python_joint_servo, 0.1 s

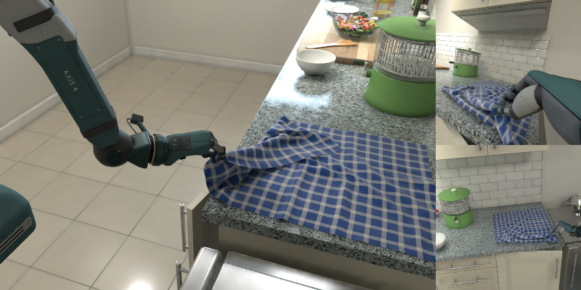R joints 53 21 142 -58 34, 397 -390 1010, 66 -31 -69, 10 -87 48, 0, tips 16 35 125, 22 49 125, 4 47 125. Torso joints 631. Camera -310 -640 1523, 79 27 -55, 33 -94 1
arm.servo_j([0.920, 0.362, 2.484, -1.013, 0.599])
arm.gripper.move(0.000)
arm.move_thumb(0.016, 0.035, 0.125)
arm.move_index(0.022, 0.049, 0.125)
arm.move_middle(0.004, 0.047, 0.125)
torso.move(0.631)

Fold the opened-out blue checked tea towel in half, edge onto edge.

arm.servo_j([0.960, 0.334, 2.468, -0.948, 0.681])
arm.move_thumb(0.021, 0.079, 0.100)
arm.move_index(0.017, 0.022, 0.109)
arm.move_middle(0.006, 0.033, 0.116)
